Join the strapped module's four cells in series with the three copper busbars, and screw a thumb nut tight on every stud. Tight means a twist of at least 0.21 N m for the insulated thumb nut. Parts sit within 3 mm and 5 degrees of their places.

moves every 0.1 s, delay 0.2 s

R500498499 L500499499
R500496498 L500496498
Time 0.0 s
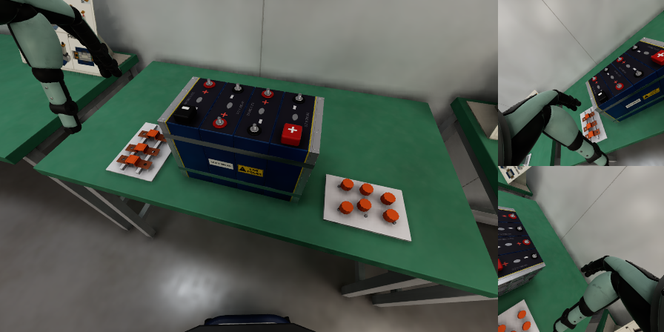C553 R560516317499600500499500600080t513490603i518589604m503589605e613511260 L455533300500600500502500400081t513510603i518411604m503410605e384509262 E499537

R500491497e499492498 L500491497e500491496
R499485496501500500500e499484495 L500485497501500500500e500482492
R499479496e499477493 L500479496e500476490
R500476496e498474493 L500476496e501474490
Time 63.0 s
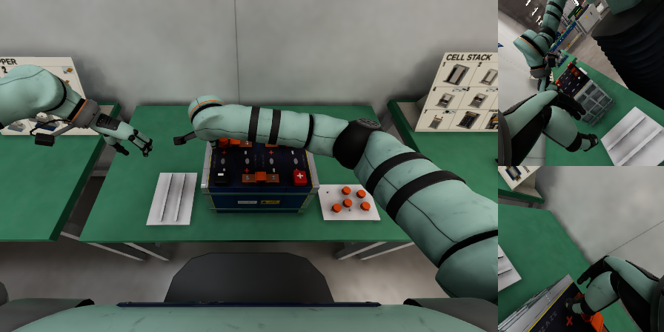C557 R472617347500600500483501599017t513519604i513560605m506537562e550573309 L425606330501600500400501498038t513486604i518435605m503435605e371545269 E500554

R538498517i499498500
R523500525i496486499
R494501525i499493499
R471501516i499498500
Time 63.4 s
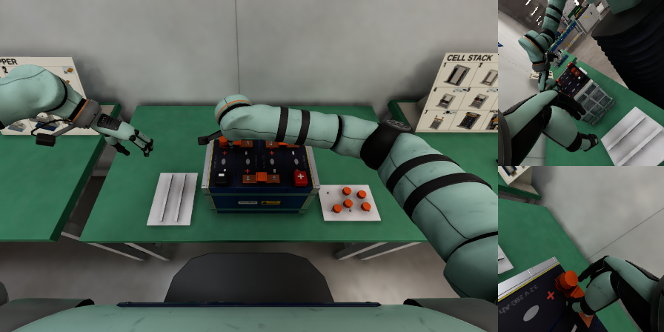C557 R485616349499600500483500599019t513519605i514563606m506537562e563574309 L425605330500600500400500498038t513486604i518435605m503435605e370545269 E500554

R460502498
R465501482
R479498470t515508502i500501500
R503498472t514511500
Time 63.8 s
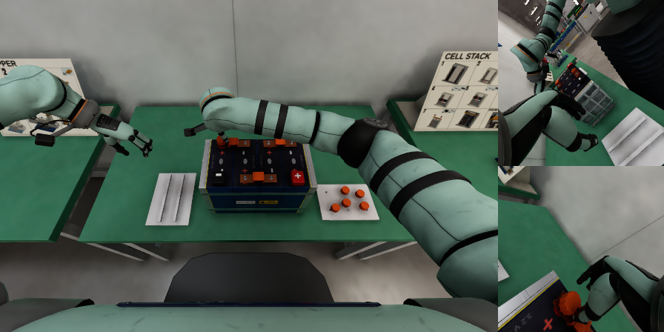C557 R475617355500600499483501599024t496511602i513560606m506537562e550573310 L424605330500600500400500498038t513486604i518435605m503435605e368545269 E500554

R529498481t504503500e531504501
R541499497
R539500516t499499500
R527501528i493489499
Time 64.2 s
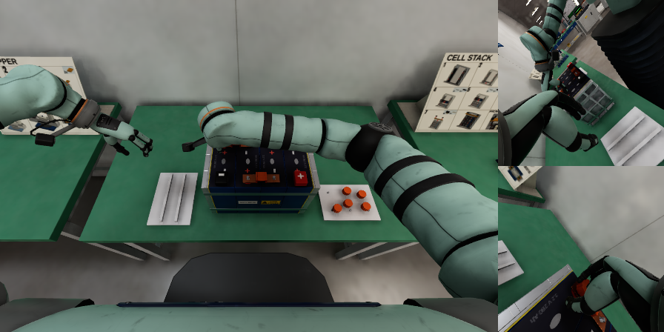C557 R478617343499600500482500598020t514519604i517566606m506537562e556575308 L425606330501600500400501498038t513486604i518435605m503435605e371545269 E500554

R497499526i497490499
R472497515i499497499
R459499499t500505500
R465500484t502509500i500501500
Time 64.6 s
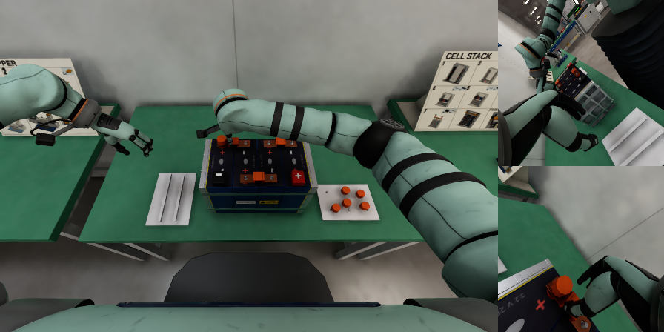C557 R480617354499600499483501599024t511511605i512560605m506537562e557574309 L424605330500600500400500498038t513486604i518435605m503435605e367545270 E500554

R484499474t510516500
R509499473t504507499
R533498482t501501500e532504500
R541498497t500498500e536500501
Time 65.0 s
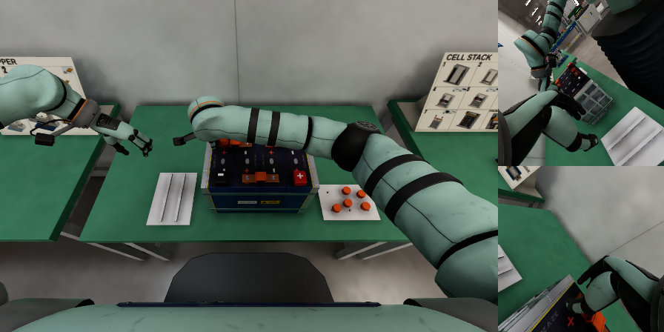C557 R472617346500600499483501599016t513519604i512560605m506537562e550574308 L425606330501600499400501498038t513486604i518435605m503435605e370545269 E500554

R538499517i499497500e527497501
R528500530i493490499e512495502
R500498527i497489499e484493503
R475497515i499497499e465493503
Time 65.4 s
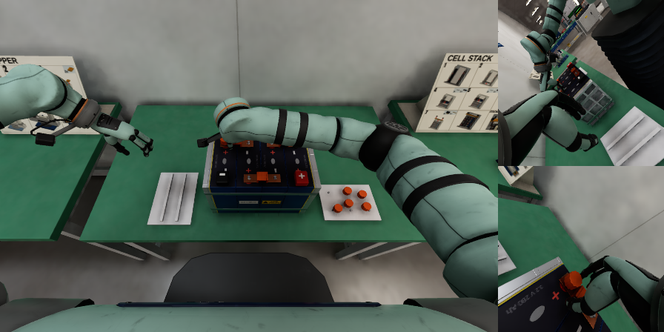C557 R485617349500600500482500598019t513519604i514565606m506537562e563575309 L425605330501600500400501498038t513486604i518435605m503435605e371545269 E500554

R460498497i500500499
R464499483t501510500i500501500
R481499473t509514500
R506499473t503506500
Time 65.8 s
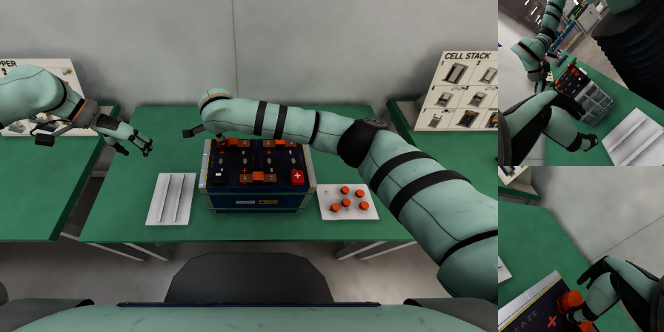C557 R473617352500600499483501599026t507510604i513560605m506537562e550573310 L424605330500600500400500498038t513486604i518435605m503435605e368545270 E500554

R532497484t501501500
R542498500t500498500
R538499518
R529501531t500499500
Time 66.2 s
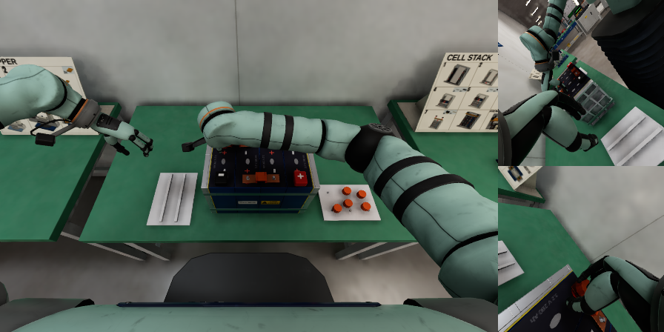C557 R477617343498600499482500598018t513519604i517564606m506537562e556576308 L425605330501600500400501498038t513486604i518435605m503435605e370545269 E500554

R502500528i496489499
R475498516i499497500
R458498498i500499500e458493501
R461497484t502512499i501501500
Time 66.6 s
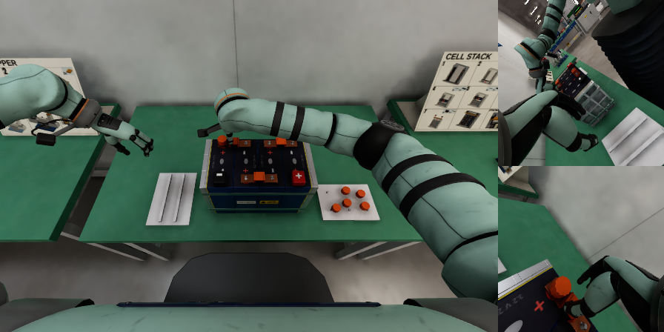C557 R481617354499600499483501599026t512509605i512560605m506537562e558574309 L424605330500600500400500498038t513486604i518435605m503435605e368545270 E500554

R480496473t510517500
R507499473t505509500i500501500
R532499483t501501500
R542498498t500498500
